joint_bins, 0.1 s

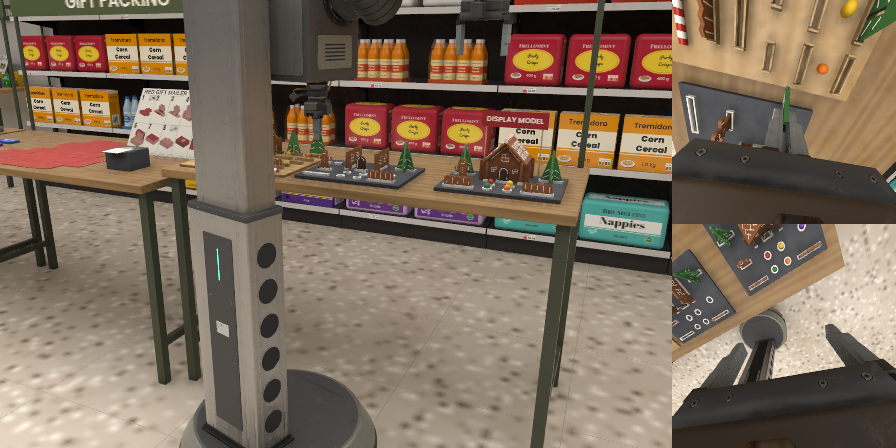R joints -30 140 34 126 -57 29 162, 422 -341 1248, 0 0 -100, 0 -100 0, 110. L joints 88 37 -115 97 -64 -5 74, 509 294 955, 0 0 -100, 97 26 0, 5. Torso joints 885. Base. Camera -990 -1055 1285, 73 61 -31, 65 -76 0

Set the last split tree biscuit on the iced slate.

128 128 128 128 128 128 128 255 126 120 130 125 126 127 134 1 128 128 128 128
